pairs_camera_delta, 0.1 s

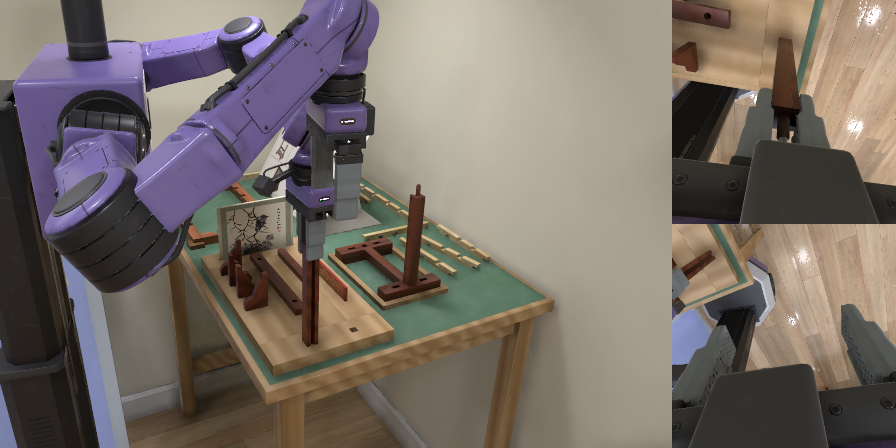R -3 -39 765, -3 90 43, 29 41 -86, 94. L -42 40 997, -2 90 43, 47 39 -80, 21. Base. Camera 653, 3 -90 -43

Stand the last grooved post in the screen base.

R: position x=+0 y=+0 z=+0 | L: position x=-1 y=-2 z=+0 grip=-21 | base forward=+0 left=+0 turn_left=+0.0
